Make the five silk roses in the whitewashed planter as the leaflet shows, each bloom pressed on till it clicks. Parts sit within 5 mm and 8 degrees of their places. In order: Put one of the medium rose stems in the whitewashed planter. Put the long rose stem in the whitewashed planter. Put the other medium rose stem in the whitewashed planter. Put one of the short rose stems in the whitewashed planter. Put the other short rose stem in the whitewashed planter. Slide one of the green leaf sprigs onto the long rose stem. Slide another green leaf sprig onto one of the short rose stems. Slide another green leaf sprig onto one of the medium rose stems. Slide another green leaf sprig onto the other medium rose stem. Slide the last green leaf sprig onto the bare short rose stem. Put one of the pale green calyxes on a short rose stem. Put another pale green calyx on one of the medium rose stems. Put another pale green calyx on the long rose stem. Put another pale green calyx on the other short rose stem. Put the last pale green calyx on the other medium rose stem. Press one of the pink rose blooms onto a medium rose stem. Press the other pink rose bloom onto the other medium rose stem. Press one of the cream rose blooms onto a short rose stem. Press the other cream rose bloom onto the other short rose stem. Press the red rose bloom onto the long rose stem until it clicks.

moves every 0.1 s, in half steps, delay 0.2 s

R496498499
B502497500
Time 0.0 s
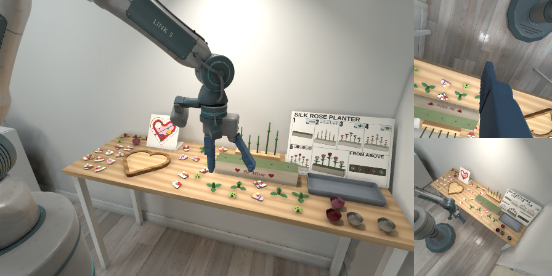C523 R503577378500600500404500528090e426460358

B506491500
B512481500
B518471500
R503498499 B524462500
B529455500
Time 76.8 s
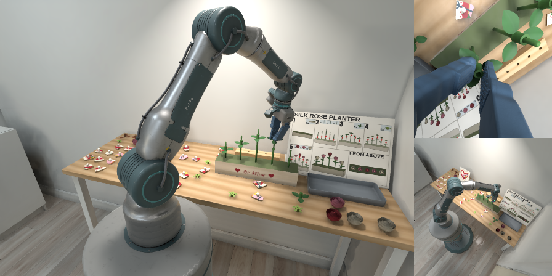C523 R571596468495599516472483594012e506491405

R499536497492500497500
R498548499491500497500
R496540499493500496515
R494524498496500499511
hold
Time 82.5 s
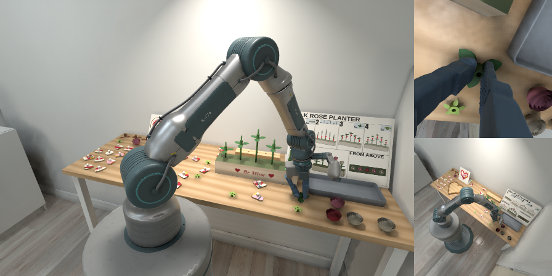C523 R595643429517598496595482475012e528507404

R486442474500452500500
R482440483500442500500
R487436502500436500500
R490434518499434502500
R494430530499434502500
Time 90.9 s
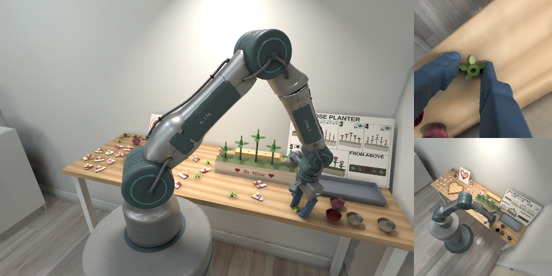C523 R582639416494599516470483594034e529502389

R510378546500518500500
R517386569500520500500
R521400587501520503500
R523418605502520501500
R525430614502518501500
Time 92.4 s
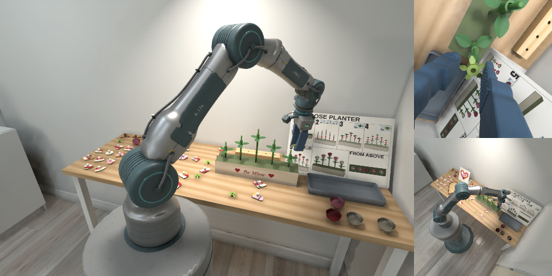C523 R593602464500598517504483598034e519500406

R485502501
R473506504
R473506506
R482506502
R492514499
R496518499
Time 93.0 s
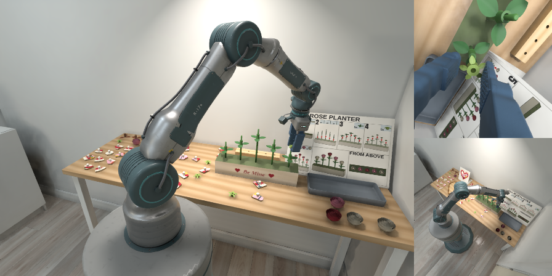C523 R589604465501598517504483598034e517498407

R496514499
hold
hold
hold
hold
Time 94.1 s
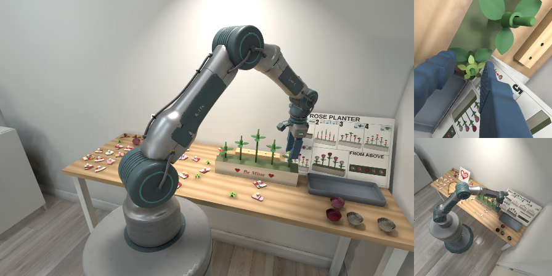C523 R589611465500598517504483598047e519501408

hold
hold
R497474501
R497448503
R494424498500498500500
R487416487500494500500
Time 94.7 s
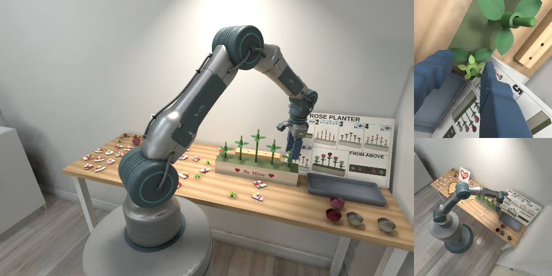C523 R589608465500598517504483598044e517499407

R464424462500480500500
R434442440500468500500
R407474432500460500500
R390500439500458500500
R381526451499460502500
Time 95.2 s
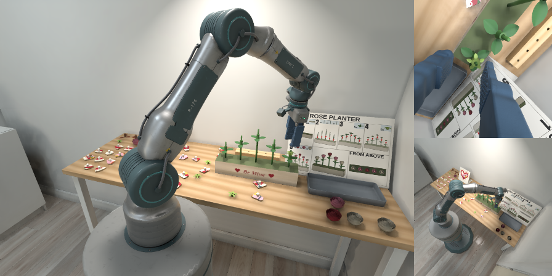C523 R580592457498598517488482598044e506488398

R383538460499462502500
R386550470499464502500
R388556475497466501500
R391562478497468501500
R395568479499468502500
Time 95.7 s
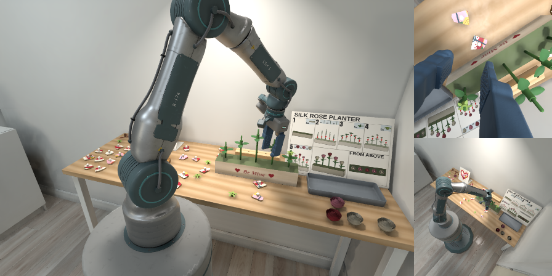C523 R552600446493598516456482588044e492480392

R402578477499466502500
R411586476500464500500
R424594481500464500500
R436596483499468502500
R456580487499476502500
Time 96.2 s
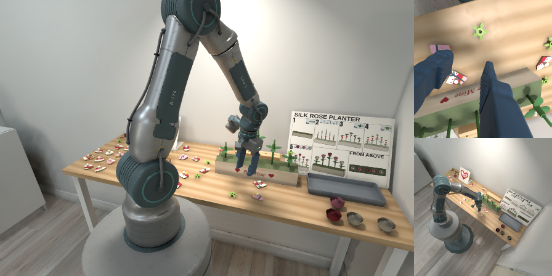C523 R526623440488599512430483569044e492482397

R473556491502482501500
R485530495
R491514497500496500500
R494502500500498500500
hold
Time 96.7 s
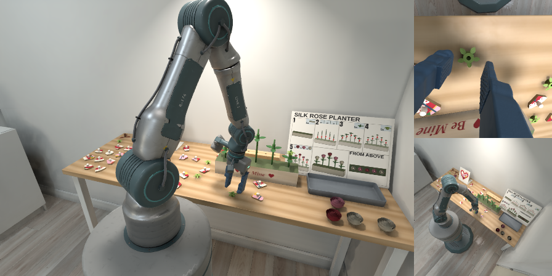C523 R520636439486598510421482559044e499487405

R498498499
hold
hold
R497524495500502500500
R495548490500502500494
R497542490
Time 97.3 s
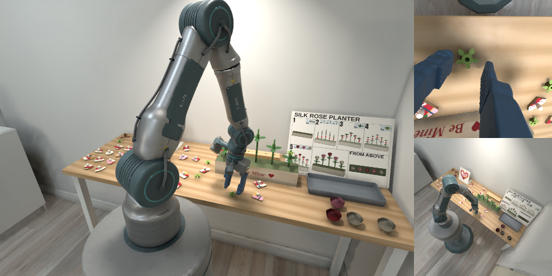C523 R519637439486598510421482558044e500488406

R500514494
hold
R499500497
hold
R498500499500500500463
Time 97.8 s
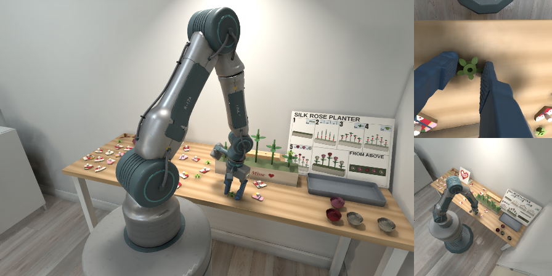C523 R519644437486598510421483559037e504491409

hold
hold
hold
hold
hold
R498464499500494500500
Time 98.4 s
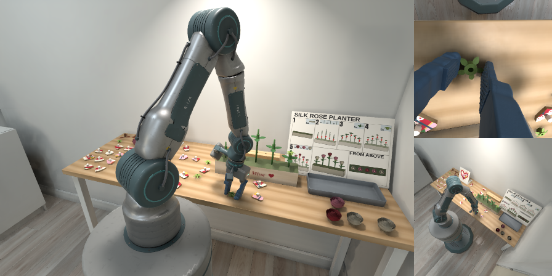C523 R519644437486598510421483559033e504491409

R501428503500486500500
R513392506500474500500
R526382511500468500500
R544382519500464500500
R557390526499464502500
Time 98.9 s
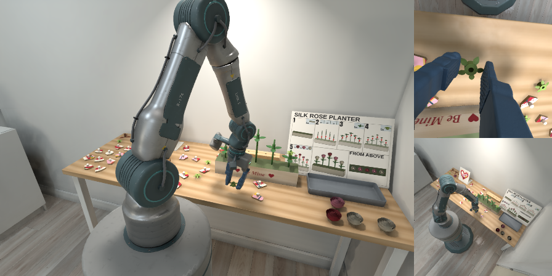C523 R522626439485598508413483546033e493482399

R569400534497464501500
R576408536498466499500
R581414540500466500500
R585418543500466500500
R589426549500464500500
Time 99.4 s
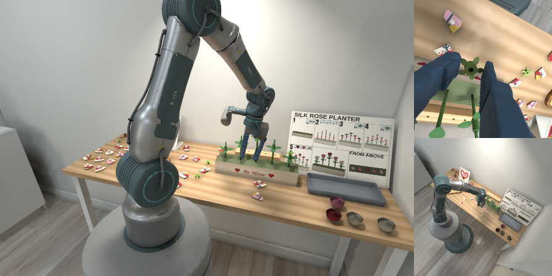C523 R539601447483598503403482517033e492481396

R588436557500462500500
R587460568500458500500
R581484574501458498500
R557510564501466498500
R531520546501478498500
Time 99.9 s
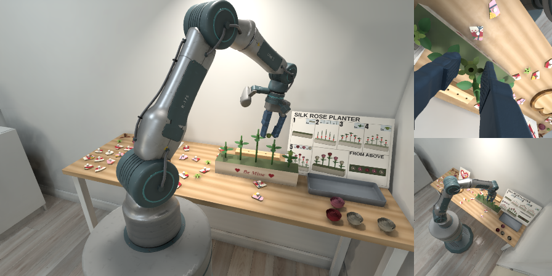C523 R561589463482598497403482484033e505491408

R511518525501488498500
R504510512501494498500
hold
hold
hold
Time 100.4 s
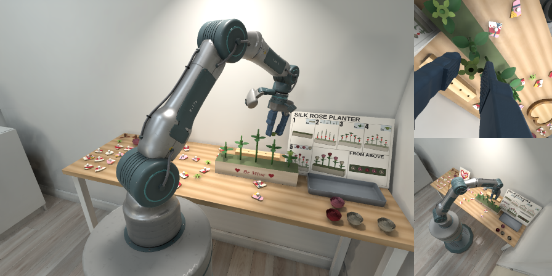C523 R566593470483598495405482473033e509497414

R498502487
R498506474
R499506472
R498506482
R498512493
R497518497
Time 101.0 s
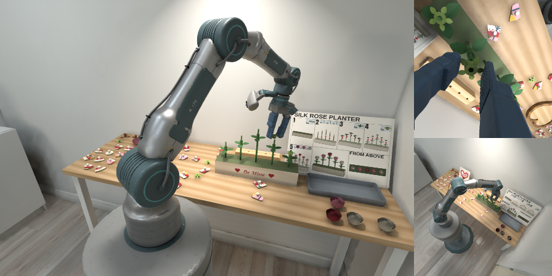C523 R566594466483598495405482473033e509496412

R497512497
hold
hold
R498498499
R498498499
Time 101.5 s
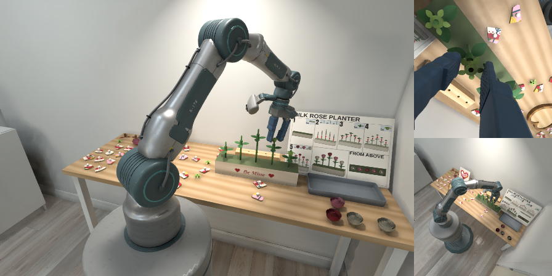C523 R566597465483598495405482473033e510496412

R498506499
R498522499
R498526499500500500515
R498516499500500500510
hold
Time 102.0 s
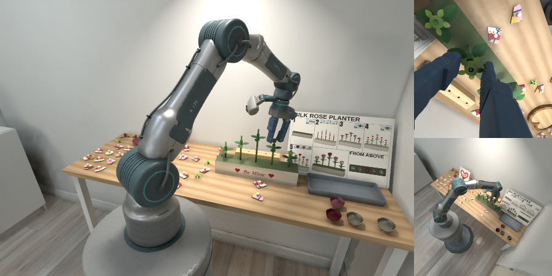C523 R566600465483598495405482473033e511498413

hold
hold
hold
hold
hold
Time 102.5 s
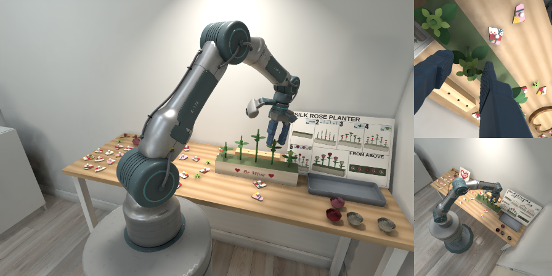C523 R567602465483598495405482473043e511498413

R497472497
R493448496
R492424493501502498500
R483420488500506500500
R458424473500524500500
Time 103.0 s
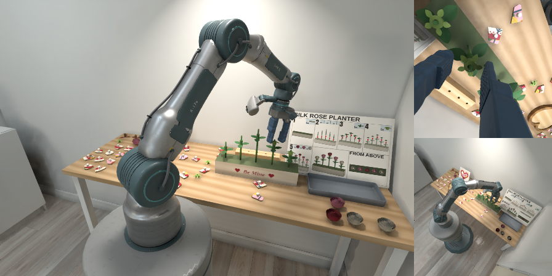C523 R566595465483598495405482473043e508495411

R424444462500540500500
R394476470500548500500
R380510493499548502500
R380538512499544502500
R383550521499540502500
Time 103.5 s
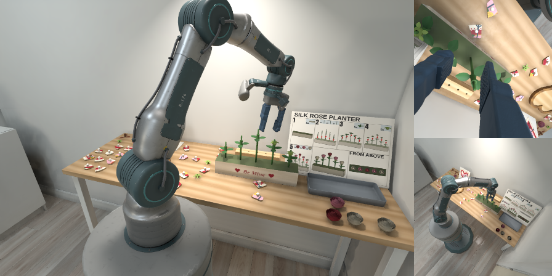C523 R550583459483599500401483501043e493483400

R384554524502536501500
R385556527502536501500
R390558524502534501500
R393560523502534501500
R395566523502536501500
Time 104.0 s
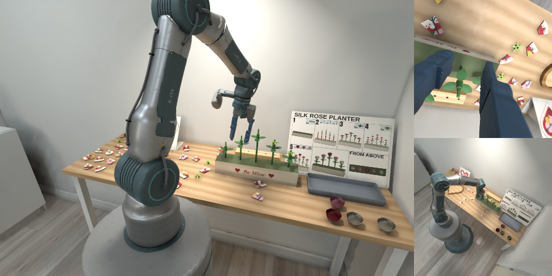C523 R521596465484599505408483534043e482479399

R397572524502536501500
R404580522502536501500
R413586519502538501500
R425594517502538501500
R438596515502536501500
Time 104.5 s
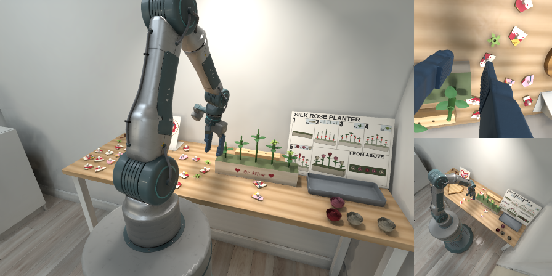C523 R496615470487599510423484561043e477481408

R456582511502528501500
R475560506502518501500
R489534502502510501500
R493516502
R497504501502502501500
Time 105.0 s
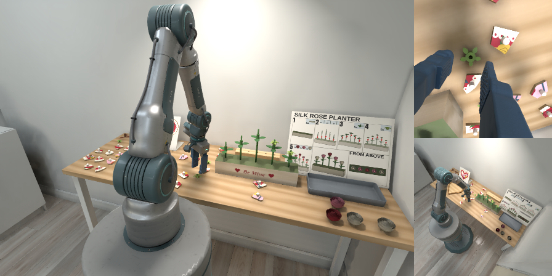C523 R484635473490599513440483578043e476488422

hold
hold
hold
hold
hold
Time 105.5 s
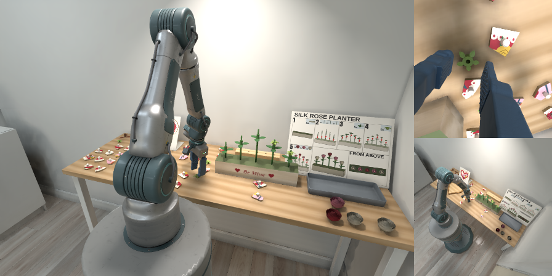C523 R483637474489598514442482579043e477489423

hold
R501500498
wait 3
R498524499
R496546499500502500494
R499542497
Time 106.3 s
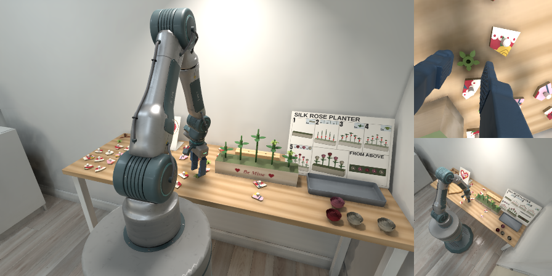C523 R483638474489598514442482579043e477490424

R499514496
hold
R499498497500500500462
hold
hold
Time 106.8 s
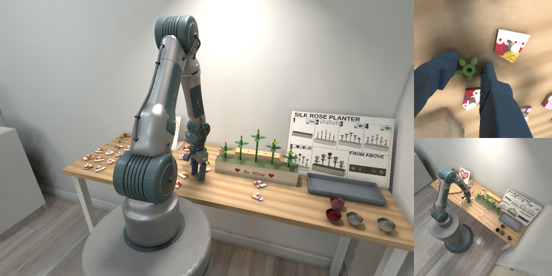C523 R483644473490599514442483580034e478493428

hold
hold
hold
R504464499
R511428498
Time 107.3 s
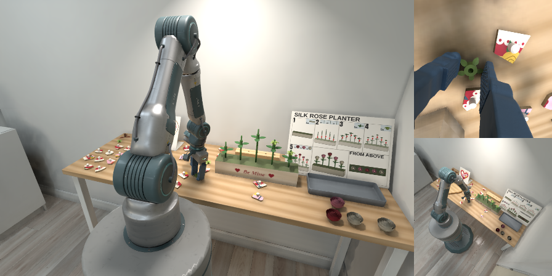C523 R483644473490599514442483580033e478493428

R532400498
R552396501500502500500
R572396505
R581400504
R587406506
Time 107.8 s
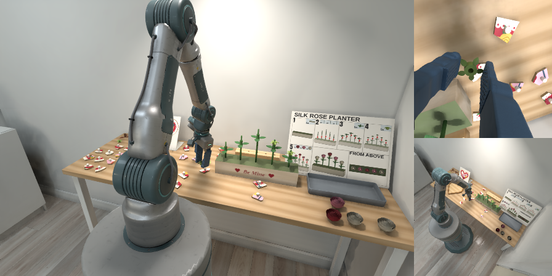C523 R495619474490598514443482580033e477483411

R590412507
R594418509500502500500
R597420508
R598420504
R601420501
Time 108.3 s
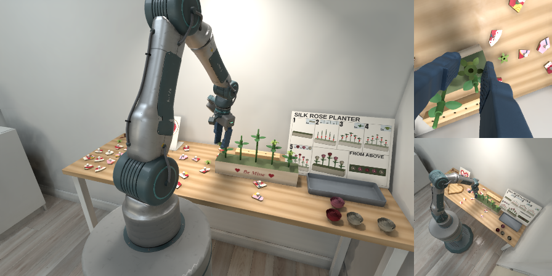C523 R516600476489598514444482581033e481480402

R601420501499502497500
R600426504
R603440508
R605460508
R585492506500502500500
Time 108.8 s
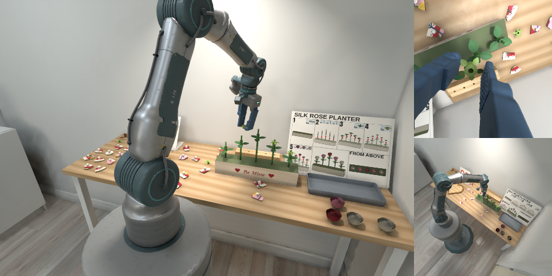C523 R545580477490599514444483581033e489482402

R554516502
R523520500
R509510499
hold
hold
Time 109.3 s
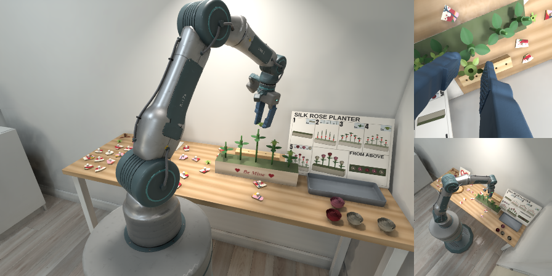C523 R555582478490599514445483582033e497487406

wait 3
R496496499
hold
hold
R496498499
hold
hold
R487498494
R477500488
R477502488
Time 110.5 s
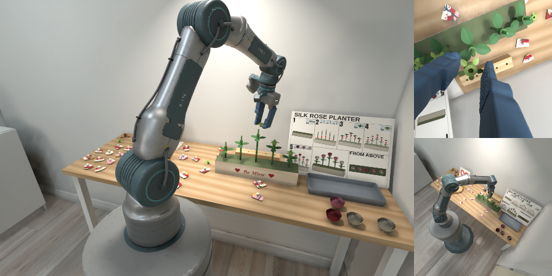C523 R555583478490599514445483582033e497487406

R484504490
R493514496
R496518499
R496514499
hold
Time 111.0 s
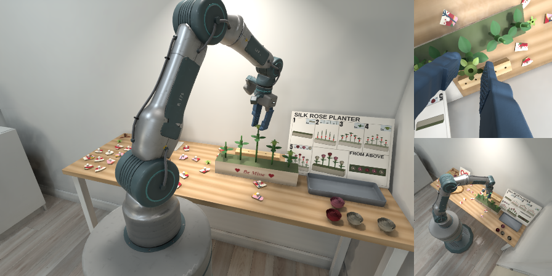C523 R552585476490599514445483582033e496486405

hold
hold
hold
R496516499
R496530499500500500515
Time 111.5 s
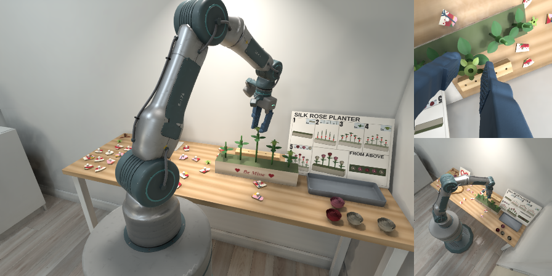C523 R552587476490599514445483582033e496486405

R496526499500500500510
hold
hold
hold
hold
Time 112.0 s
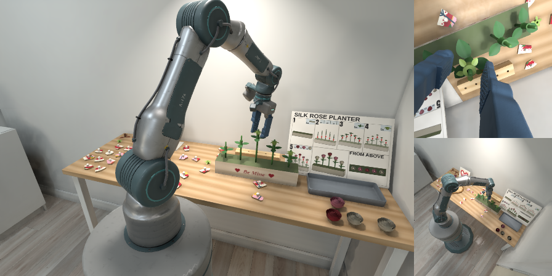C523 R551591476490599514445483582044e497487406

hold
R496472501
R493446502
R485428508503504499500
R470434513500512500500
R437474531500524500500
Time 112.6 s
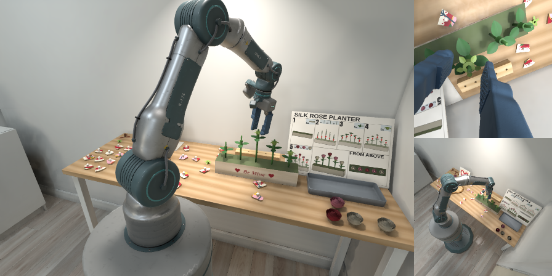C523 R551584477490599514445483582044e494485404

R407520551500534500500
R389548559500538500500
R391554560500538500500
R394558557502538501500
R395564555502538501500
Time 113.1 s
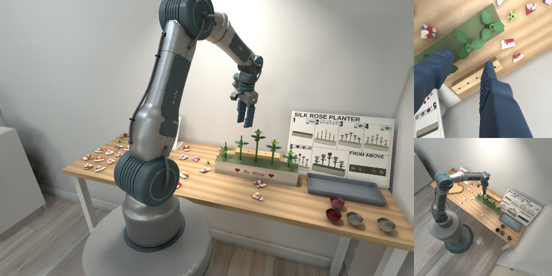C523 R529587489495599516470483594044e484483407

R404576552502540501500
R416588548500540500500
R432604538502542501500
R444616528502542501500
R461622516502540501500
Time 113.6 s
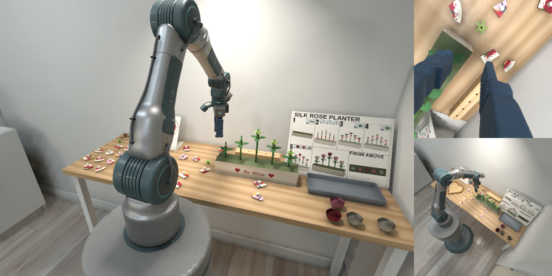C523 R508605501500599516501484599044e479487419

R473620512500538500500
R487598506500530500500
R496568501503522499500
R501534498503512499500
R499514497
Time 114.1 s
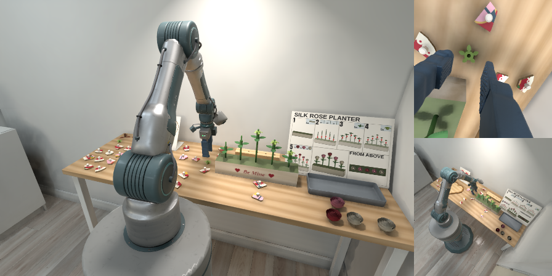C523 R500633505505599516532484593044e479498435

R498504499
hold
hold
hold
hold
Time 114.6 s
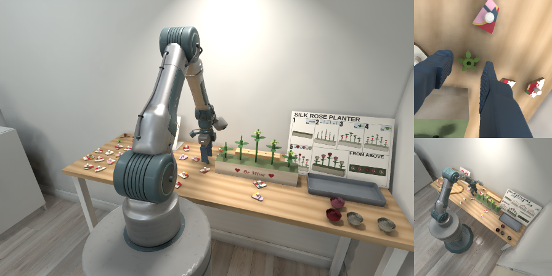C523 R500637505506598516535483592044e479499436

hold
R503498499
hold
hold
R501496498
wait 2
R499524496500506500500
R498548493500508500494
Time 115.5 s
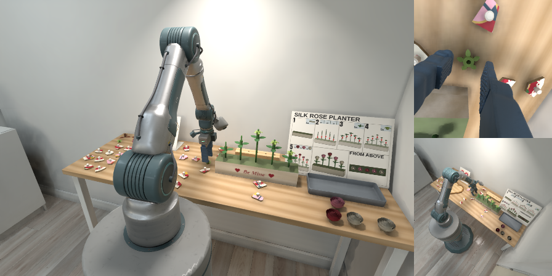C523 R501637505506598516535483592044e479499436

R499544491500506500500
R498514493
hold
hold
R499498497
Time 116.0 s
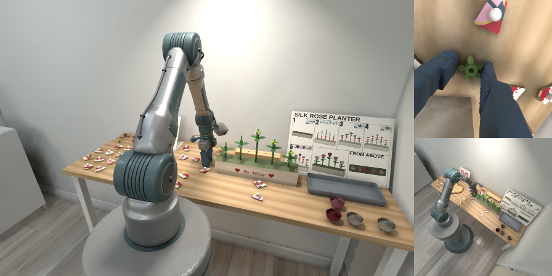C523 R501643504507598516539483590038e480503439

R499498497500500500462
hold
hold
hold
hold
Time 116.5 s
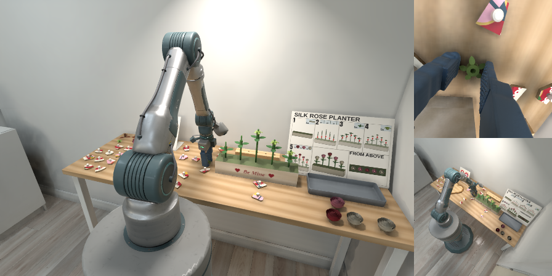C523 R501644504507598516539483591034e480503439

hold
R501464496500498500500
R502428494500492500500
R507392492500486500500
R513382487500484500500
R525378483500484500500
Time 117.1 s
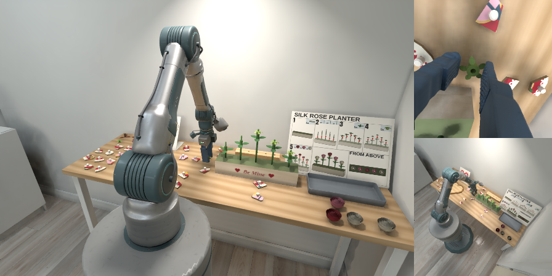C523 R501632503506598516534482592033e479496432

R536384476500482500500
R551392469499482502500
R562404460497480501500
R574426451498478499500
R577452448500476500500
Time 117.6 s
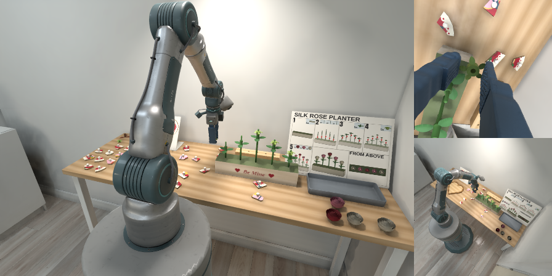C523 R513602495502598517517483597033e479484414

R561490457500482500500
R537518472500488500500
R515526486499494497500
R504514493499496497500
R502502494
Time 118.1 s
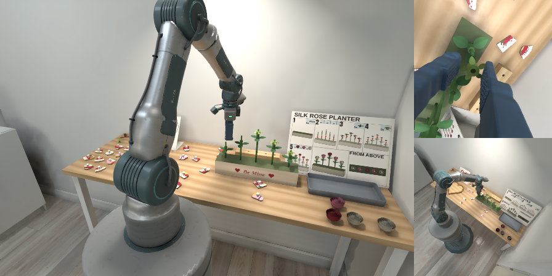C523 R525601488500598517505483598033e484484409

hold
hold
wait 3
R496498499
hold
hold
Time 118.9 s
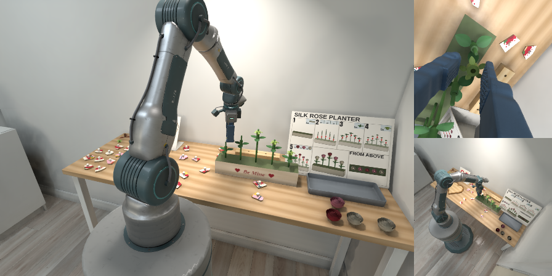C523 R525602487501599517504483598033e484484410

hold
R485500501
R474502502
R472506501
R481508500
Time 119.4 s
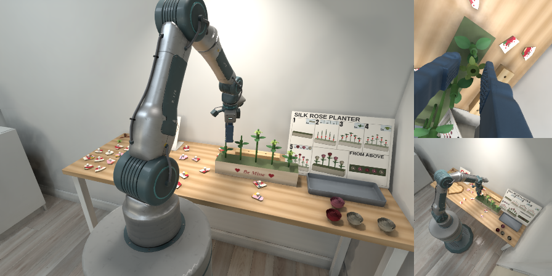C523 R522603488501599517504483598033e483483410

R489514501
R496518501
R498514499
hold
hold
